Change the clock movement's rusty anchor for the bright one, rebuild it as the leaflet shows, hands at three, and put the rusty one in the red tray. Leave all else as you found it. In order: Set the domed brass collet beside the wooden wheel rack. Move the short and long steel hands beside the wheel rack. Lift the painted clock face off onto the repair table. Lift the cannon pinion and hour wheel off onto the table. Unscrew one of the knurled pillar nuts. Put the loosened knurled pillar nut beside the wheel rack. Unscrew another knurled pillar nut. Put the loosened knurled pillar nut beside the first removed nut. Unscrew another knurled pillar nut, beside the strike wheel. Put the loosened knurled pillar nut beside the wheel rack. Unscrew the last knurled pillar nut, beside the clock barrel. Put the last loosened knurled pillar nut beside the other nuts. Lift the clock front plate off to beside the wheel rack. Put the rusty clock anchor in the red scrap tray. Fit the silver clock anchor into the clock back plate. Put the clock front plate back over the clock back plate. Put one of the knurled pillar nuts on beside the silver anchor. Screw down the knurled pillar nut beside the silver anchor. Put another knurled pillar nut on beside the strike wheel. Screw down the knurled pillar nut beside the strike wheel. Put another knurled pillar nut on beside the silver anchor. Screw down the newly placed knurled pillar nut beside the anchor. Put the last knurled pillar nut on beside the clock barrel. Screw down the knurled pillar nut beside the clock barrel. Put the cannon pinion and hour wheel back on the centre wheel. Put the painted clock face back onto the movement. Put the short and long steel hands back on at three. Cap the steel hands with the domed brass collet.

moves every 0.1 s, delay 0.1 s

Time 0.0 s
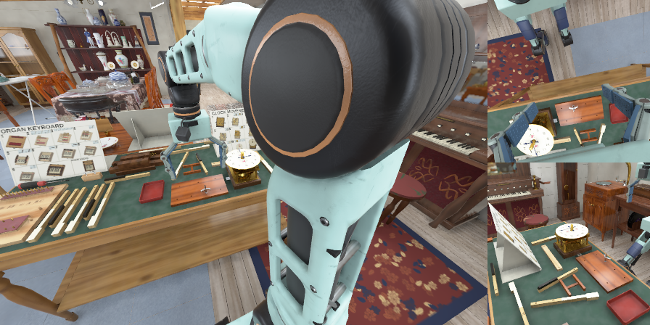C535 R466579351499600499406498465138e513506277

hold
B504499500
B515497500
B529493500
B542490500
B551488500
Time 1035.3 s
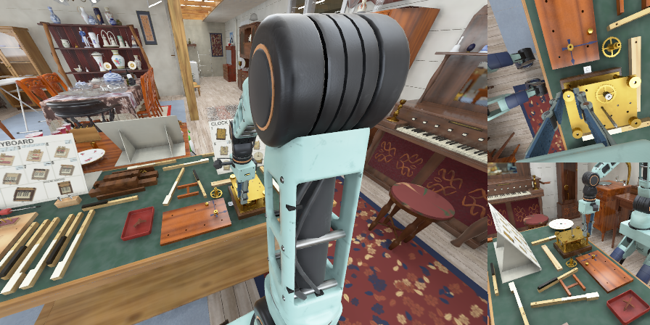C535 R499621362500600503472497596025e513508287

R500500500500539500500
R500500500500539500500
R500500500500539500500
R500500500500539500500
R500500500500539500500
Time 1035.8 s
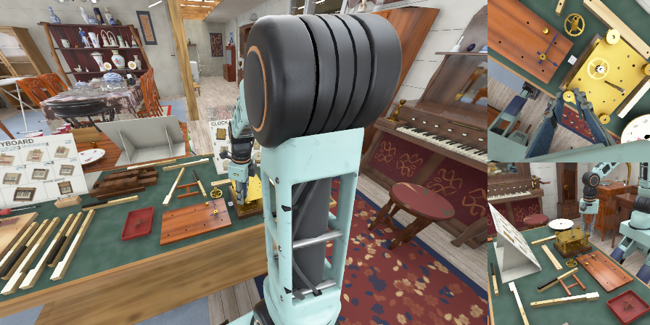C535 R498621362502600503538497592025e512508287

R500500500500539501500
R500500500500530501500
R500500500500514500500
hold
hold
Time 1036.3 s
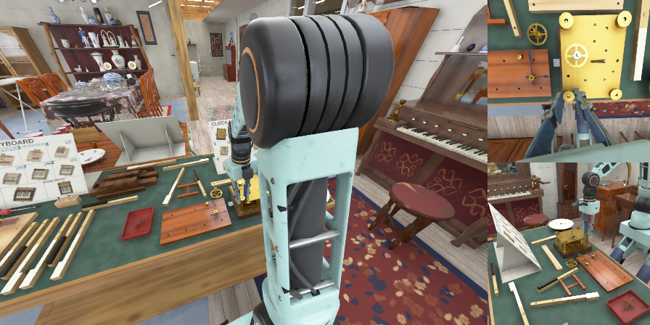C535 R497621362503600502586497551025e511508287

R500500500500500500514
hold
hold
hold
hold
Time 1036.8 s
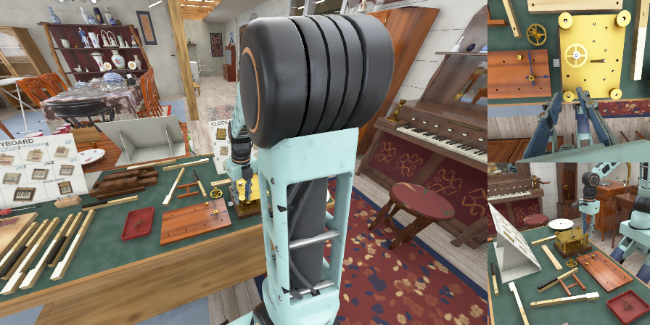C535 R497621362503600502586497550039e511508287

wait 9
R500500500500500500461
hold
hold
hold
hold
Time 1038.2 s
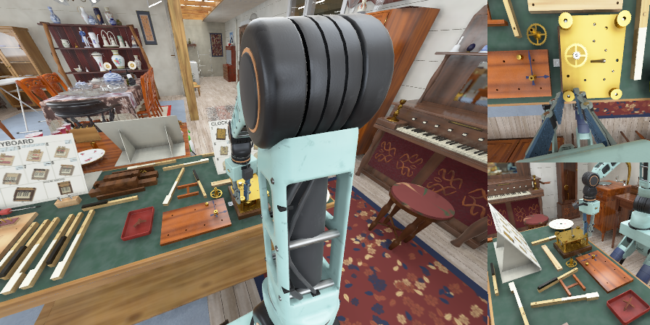C535 R497621362503600502586497550025e511508287

hold
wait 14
R500500500500500500514
hold
hold
hold
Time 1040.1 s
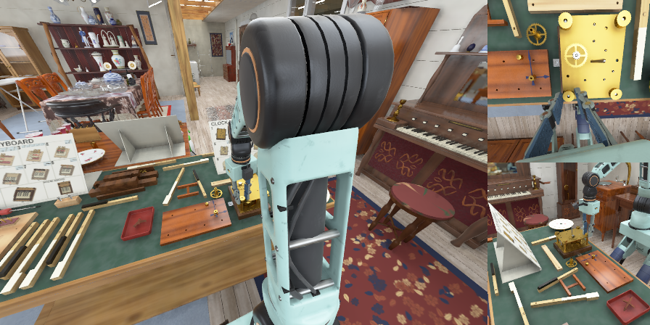C535 R497621362503600502586497550037e511508287

hold
hold
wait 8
R500500500500493500500
R500500500500481500500
R500500500500473500500
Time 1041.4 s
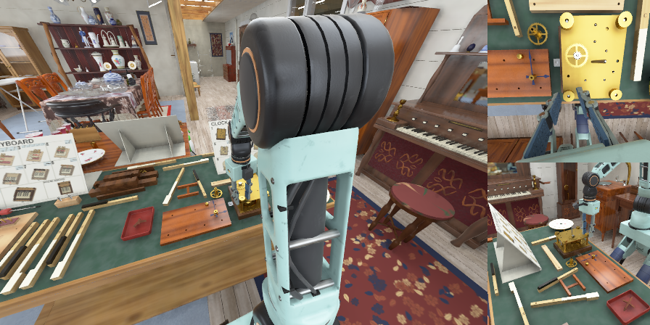C535 R497621362503600502584497554039e511508287

R500500500499470500500
R500500500499469500500
R500500500500469500500
R500500500500470500500
R500500500500470500500
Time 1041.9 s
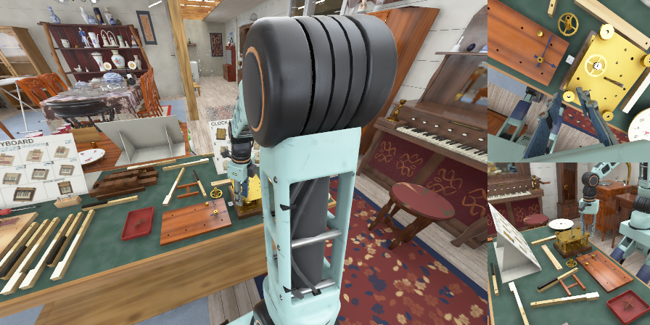C535 R498621362502600502543497590039e512508287

R500500500500470500500
R500500500500470500500
R500500500499470500500
R500500500499470499500
R500500500500469500500
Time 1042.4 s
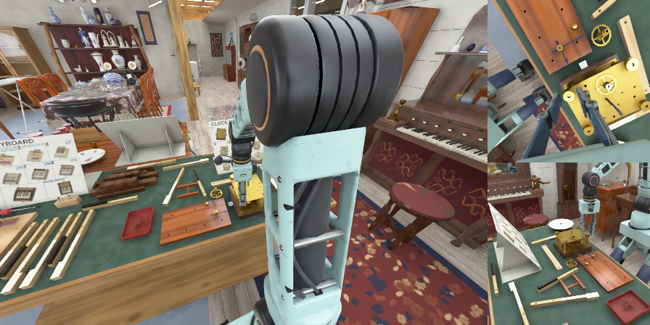C535 R498621362500600502486498599039e513508288

R500500500500470500500
R500500500500470500500
R500500500499470500500
R500500500499470500500
R499500500500470500500
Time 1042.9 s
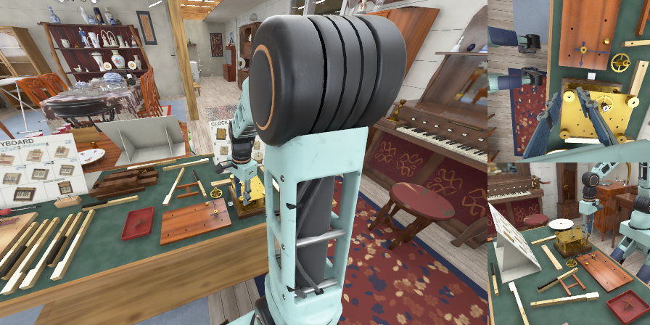C535 R499621362500600502438498578039e513508288

R500500500500470500500
R500500500500470500500
R500500500500470500500
R500500500500470499500
R500500500499470499500
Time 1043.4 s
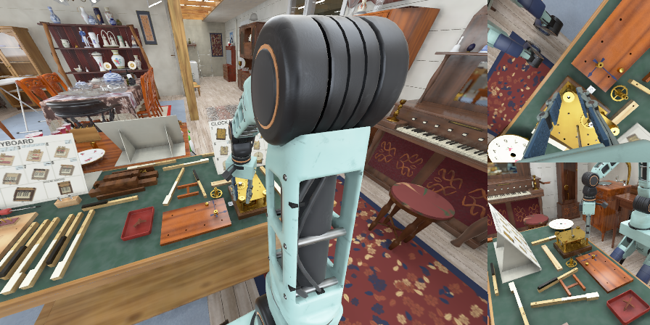C535 R499621362499600501403499526039e514508288

R500500500499470500500
R500500501500470500500
R500500500500470500500
R500500500500469500500
R500500500500477500500
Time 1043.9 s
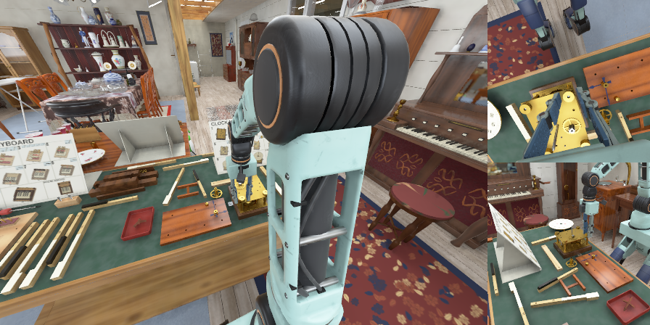C535 R499621363499600500405499469039e515508288

R500500500500490500500
hold
R500500500
hold
hold
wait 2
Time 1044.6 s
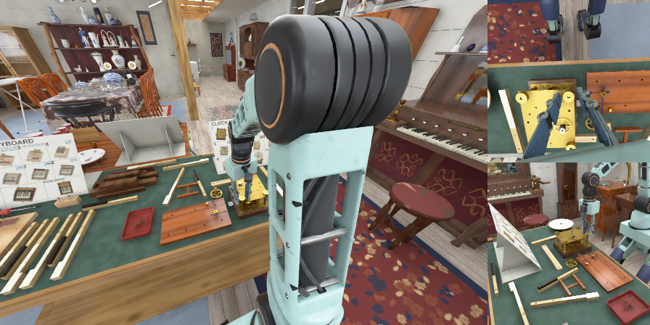C535 R499621363499600500414499450039e515508288

R500500500500500500461
hold
hold
hold
hold
hold
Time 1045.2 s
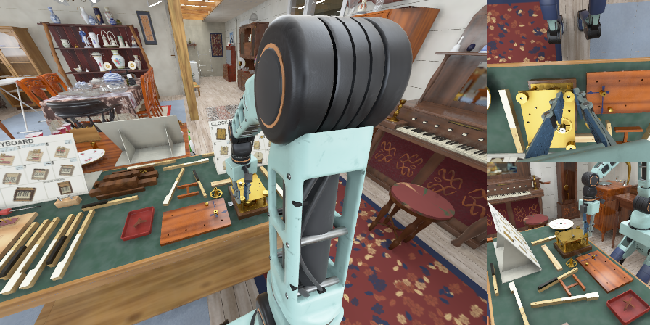C535 R499621363500600500414499450025e515508288

hold
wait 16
R500500499500503500500
R500500500500509500500
R500500500500514500500
R500500500500515500500
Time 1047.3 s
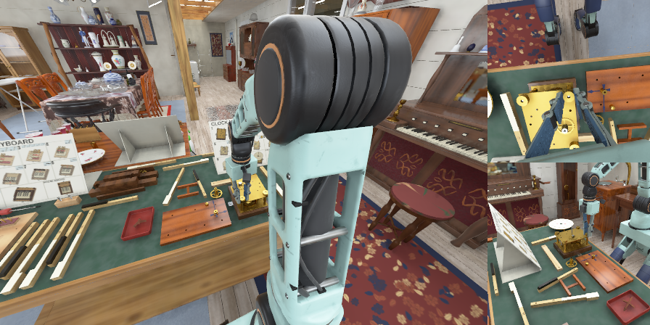C535 R499621363499600500409499458024e515508288

R500500500500515500500
R500500500500515500500
R500500500500515500500
R500500500500515500500
R500500500500516500500
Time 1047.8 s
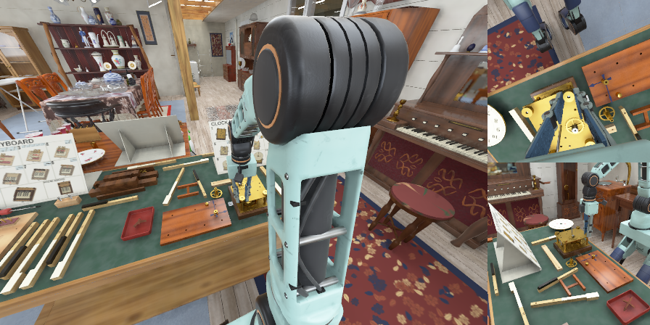C535 R499621363499600500401499486024e514508288

R500500500500515500500
R500500500500515500500
R500500500500515500500
R500500500500515500500
R500500500501515500500
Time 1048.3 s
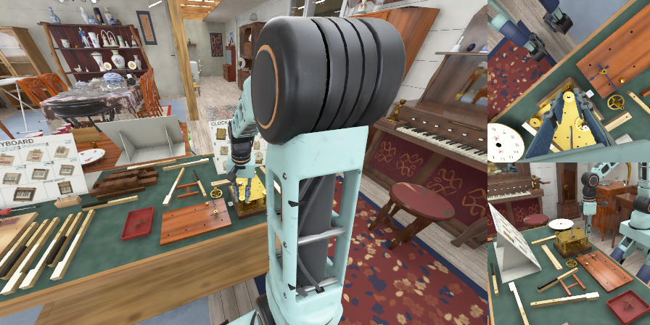C535 R499621363499600500401499512024e514508288

R500500500501515500500
R500500500500515500500
R500500500500515501500
R500500500500515501500
R500499500500511500500
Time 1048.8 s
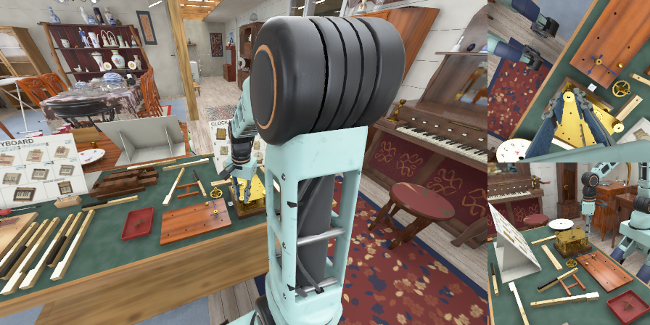C535 R499621362500600501408499540024e514508288

R500499500500505500500
hold
hold
R500499500500508500500
R500499500501521500500
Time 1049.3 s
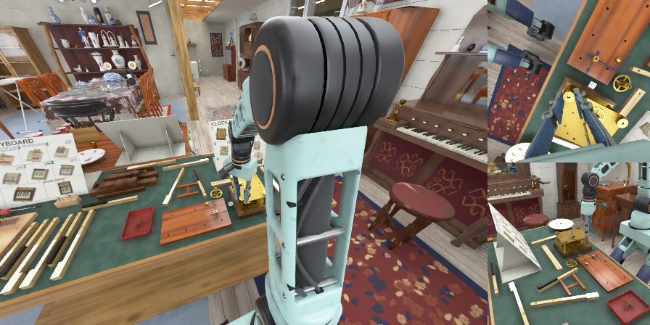C535 R499621362499600501414499551024e513508288

R500499500501530500500
R500499500501533500500
R500499500501534500500
R500499500501534501500
R500499500501533501500
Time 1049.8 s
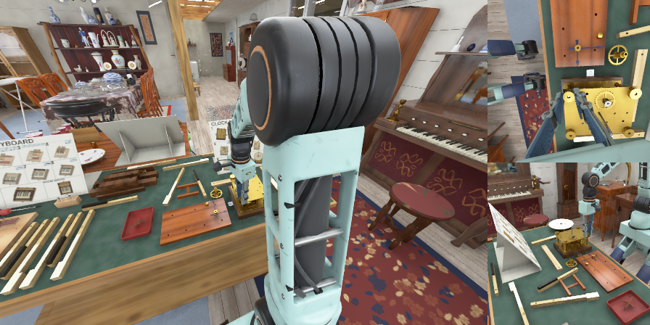C535 R498621362501600502456499590024e513508288

R500499500501533500500
R500499500501533500500
R500499500501533500500
R500499500501534500500
R500499500501534500500
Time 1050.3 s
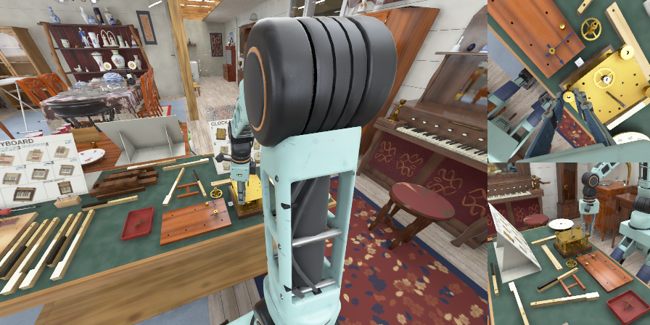C535 R498621362501600502518498598024e512508288

R500499500501533500500
R500499500501533500500
R500499500501533500500
R500499500501526500500
R500499500501512500500
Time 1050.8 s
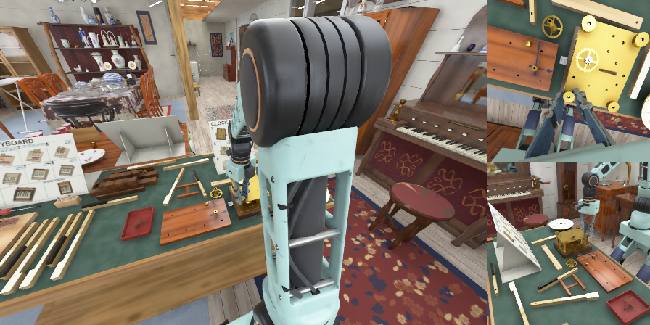C535 R497621362502600501572497569024e511508288

R500499500500503500500
hold
hold
R500500500500500500514
hold
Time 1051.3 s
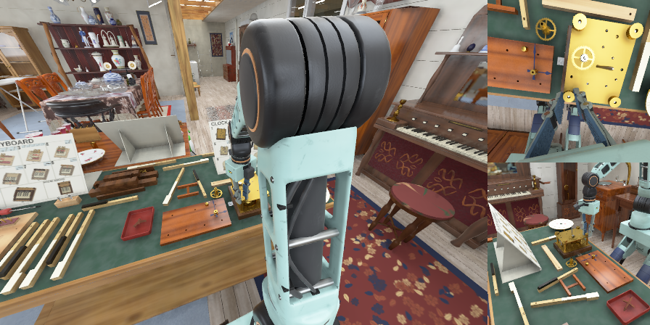C535 R497621362502600501576497564025e511508288

hold
hold
hold
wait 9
R500500500500493500500
R500500500500481500500
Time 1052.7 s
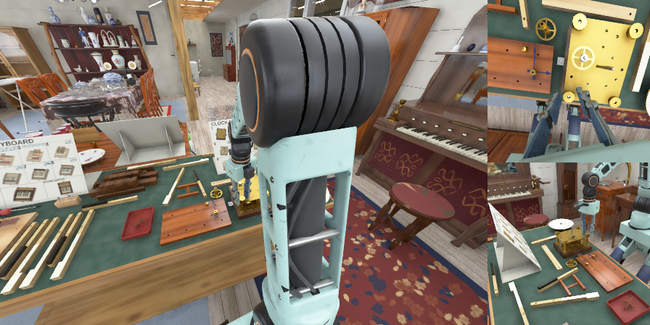C535 R497621362502600501576497564039e511508288

R500500500500472500500
R500500500500469500500
R500500500499470500500
R501500500499470500500
R501500500500470500500
